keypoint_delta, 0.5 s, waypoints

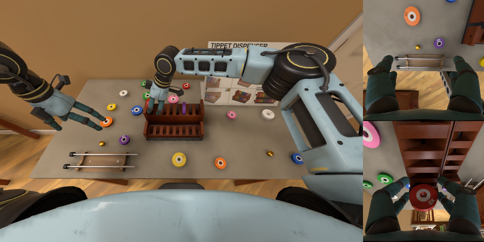R -118 418 341, -36 93 0, 0 0 -100, 53, tips 19 -35 131, 19 35 131, -19 35 131, -19 -35 131. L -339 348 208, 0 100 0, 100 0 0, 112, tips 19 66 131, 19 -66 131, -19 -66 131, -19 66 131. Base. Head 0 58. Camera 539, 0 85 53, 100 0 0

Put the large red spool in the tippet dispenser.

R500508500500501505500501496t500500500i500500500m500494500r500506499 L500500500 B500500500
